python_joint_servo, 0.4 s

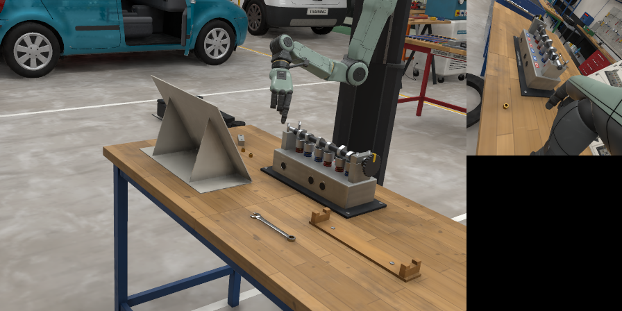R joints 55 9 105 34 -96 -57, 441 -302 994, 0 1 -100, 98 20 0, 64, tips 19 0 149, 19 113 150, 8 53 90, -13 48 79. Torso joints 801. Base. Camera 2387 -58 1549, -92 -20 -35, -23 97 7
arm.servo_j([0.957, 0.151, 1.838, 0.591, -1.680, -0.991])
arm.gripper.move(0.064)
arm.move_thumb(0.019, 0.000, 0.149)
arm.move_index(0.019, 0.113, 0.150)
arm.move_middle(0.008, 0.053, 0.090)
arm.move_ring(-0.013, 0.048, 0.079)
torso.move(0.801)
base.move(0.000, 0.000, 0.000)

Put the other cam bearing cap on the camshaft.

arm.servo_j([1.069, 0.310, 1.522, 0.622, -1.633, -1.215])
